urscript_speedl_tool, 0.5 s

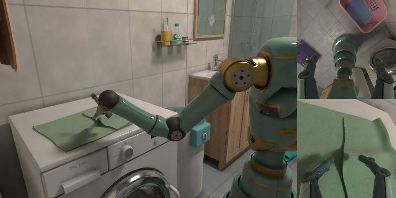R -205 300 762, -40 57 72, 66 -36 66, 37, tips 0 -25 96, 0 23 97. L 415 182 324, 0 100 0, -100 0 7, 83, tips 0 50 96, 0 -49 97. Camera 1204, -1 30 95, 100 3 0

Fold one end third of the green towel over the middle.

speedl(in_tool([0.060, 0.092, 0.094, 0.40, 0.00, 0.42]), a=5) # right
rq_move(72) # right
set_thumb([0.000, -0.003, 0.000]) # right
set_index([0.000, 0.000, 0.000]) # right
speedl(in_tool([0.000, 0.000, 0.000, 0.00, 0.00, 0.00]), a=5) # left
rq_move(0) # left
set_thumb([0.000, 0.000, 0.000]) # left
set_index([0.000, 0.000, 0.000]) # left
